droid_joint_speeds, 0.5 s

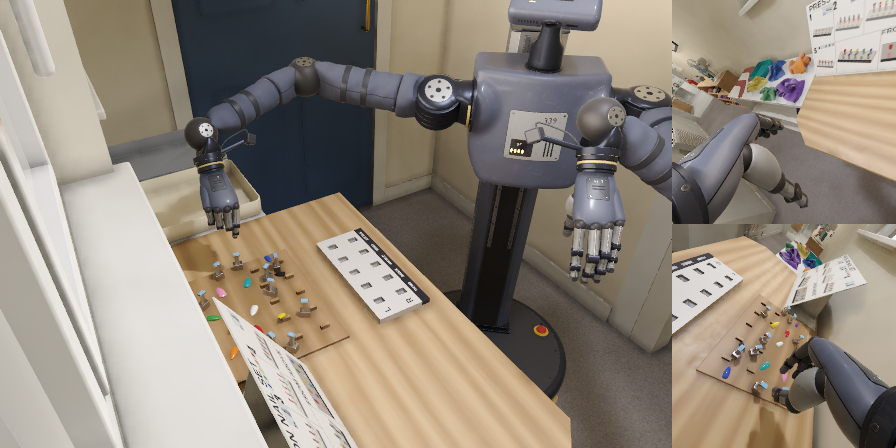R joints 56 101 -68 69 136 -69 -75, 365 -658 125, 0 1 -100, 83 56 0, 11, tips 14 28 124, 15 65 125, 6 43 74, -10 40 66, -22 39 60. L joints 82 15 -55 105 49 -115 66, 527 23 277, 0 0 -100, -100 0 0, 96, tips 15 12 123, 21 -106 124, 4 -106 125, -13 -107 122, -28 -104 102. Torso joints 630. Base. Camera 1306 -228 873, -79 -16 -59, -18 98 -2

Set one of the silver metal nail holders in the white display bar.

[-0.04, -0.05, -0.17, -0.03, 0.12, 0.15, -0.16, 0.87, 0.000, 0.000, 0.000, 0.000, 0.000, 0.000, 0.000, 0.000, 0.000, 0.000, 0.000, 0.000, 0.000, 0.000, 0.000, 0.00, 0.00, 0.00, 0.00, 0.00, 0.00, 0.00, 0.00, 0.000, 0.000, 0.000, 0.000, 0.000, 0.000, 0.000, 0.000, 0.000, 0.000, 0.000, 0.000, 0.000, 0.000, 0.000, 0.000, 0.000, 0.000, 0.000]
